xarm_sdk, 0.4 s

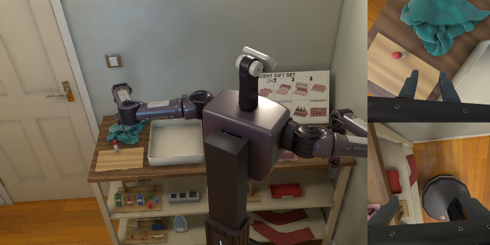R 359 -256 146, 1 0 -100, -81 -58 -1, 110. L 82 739 162, 9 18 -98, 91 -41 1, 37. Base. Camera -945 -507 1440, 60 50 -63, 58 -81 -9
right.set_servo_cartesian([359.2, -256.0, 145.7, -179.6, 0.0, -54.4])
right.set_gripper_position(849)
left.set_servo_cartesian([81.9, 739.5, 162.4, 179.6, -11.7, 65.7])
left.set_gripper_position(288)
base.move(0.0, 0.0, 0.0)

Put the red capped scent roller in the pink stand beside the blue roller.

right.set_servo_cartesian([358.7, -256.3, 144.9, -179.7, 0.0, -54.4])
left.set_servo_cartesian([21.5, 801.1, 140.4, 180.0, -12.1, 69.4])
